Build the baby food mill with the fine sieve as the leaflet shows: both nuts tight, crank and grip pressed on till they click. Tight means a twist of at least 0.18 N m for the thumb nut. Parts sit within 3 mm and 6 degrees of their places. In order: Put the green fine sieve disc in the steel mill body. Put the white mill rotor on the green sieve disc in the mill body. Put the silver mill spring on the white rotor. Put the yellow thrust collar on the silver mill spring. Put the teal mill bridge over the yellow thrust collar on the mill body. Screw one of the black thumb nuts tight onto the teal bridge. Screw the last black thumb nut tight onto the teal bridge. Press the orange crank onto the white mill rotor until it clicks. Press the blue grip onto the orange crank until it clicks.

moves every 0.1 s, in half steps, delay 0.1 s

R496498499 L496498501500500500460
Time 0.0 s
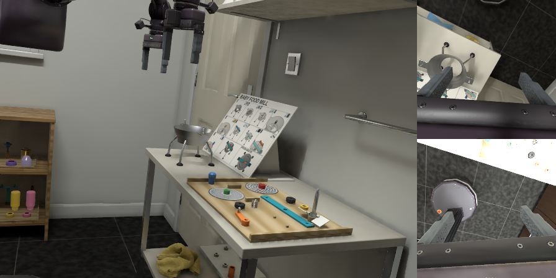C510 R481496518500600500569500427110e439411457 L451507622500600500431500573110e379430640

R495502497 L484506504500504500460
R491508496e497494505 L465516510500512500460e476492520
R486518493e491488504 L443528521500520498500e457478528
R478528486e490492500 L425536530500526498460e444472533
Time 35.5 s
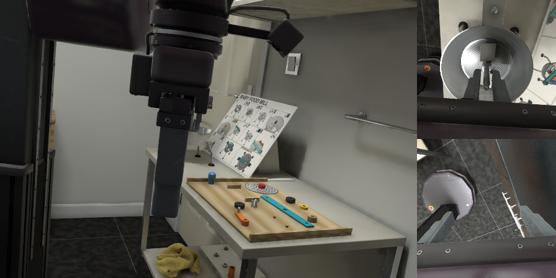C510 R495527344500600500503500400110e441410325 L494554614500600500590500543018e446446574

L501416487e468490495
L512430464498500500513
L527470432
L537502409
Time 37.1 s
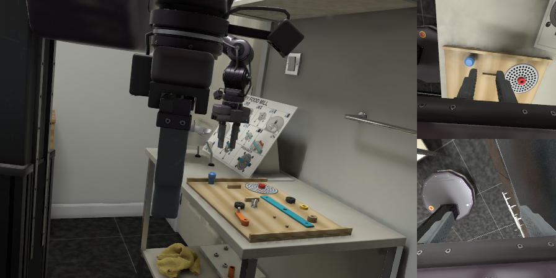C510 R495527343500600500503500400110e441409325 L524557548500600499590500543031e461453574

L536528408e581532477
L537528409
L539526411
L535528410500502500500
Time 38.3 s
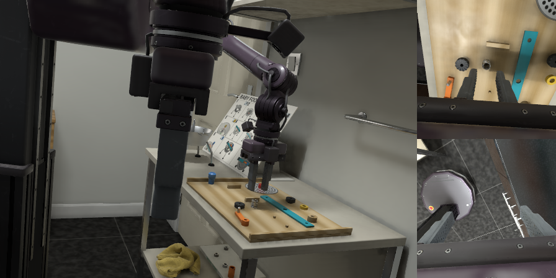C510 R495527343500600500503500400110e441409325 L544572502500600500591500543031e501471554

hold
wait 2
L498500502
L499500504
hold
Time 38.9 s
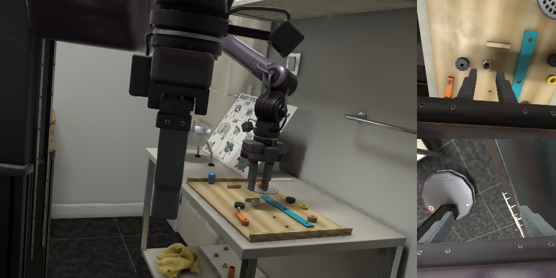C510 R495527343500600500503500400110e441409325 L544572502500600499591500542031e501471554

hold
hold
L497512503
L495526505502500500500
L497536503
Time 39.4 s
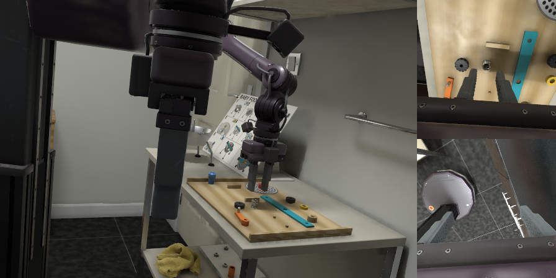C510 R495527343500600500503500400110e441409325 L544573502500600499591500542031e501472554

L498538502
L498532500
L498522500
L498512500
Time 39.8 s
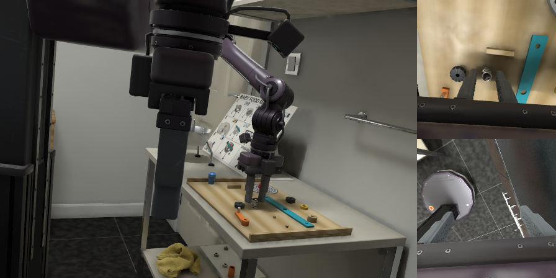C510 R495527343500600500503500400110e441409325 L543581503500600500591500542031e501475552

hold
hold
L498498502500500500481
hold
hold
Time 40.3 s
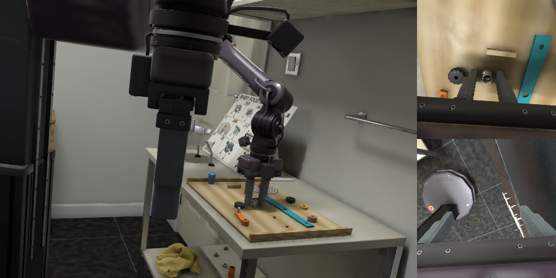C510 R495527343500600500503500400110e441409325 L543583503500600500591500542031e501476551

hold
hold
L498500500
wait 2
L497474505
